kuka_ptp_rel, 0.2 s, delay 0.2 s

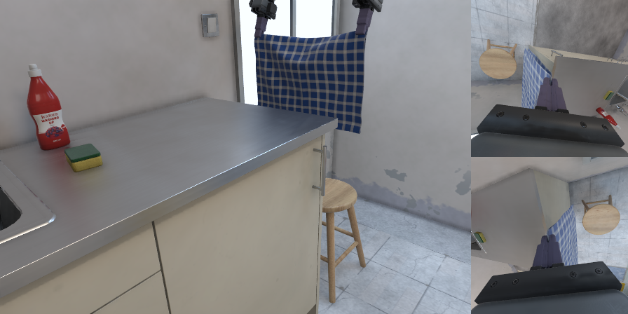R joints 37 15 -31 74 -70 -54 -27, 590 -101 1148, 30 21 -93, -76 -54 -37, 3. L joints -16 18 -11 128 -39 -97 2, 347 235 1149, 30 23 -93, 75 54 37, 3. Torso joints 756. Base. Camera 900 1243 1203, -12 -92 -38, -98 16 -7

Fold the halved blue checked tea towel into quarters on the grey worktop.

R: PTP_REL {A1 -1.40, A2 0.93, A3 0.09, A4 1.11, A5 -1.54, A6 -0.36, A7 1.19}
R: GRIP(6.3)
L: PTP_REL {A1 -1.22, A2 0.38, A3 -1.51, A4 -0.22, A5 0.18, A6 0.52, A7 1.56}
L: GRIP(6.0)
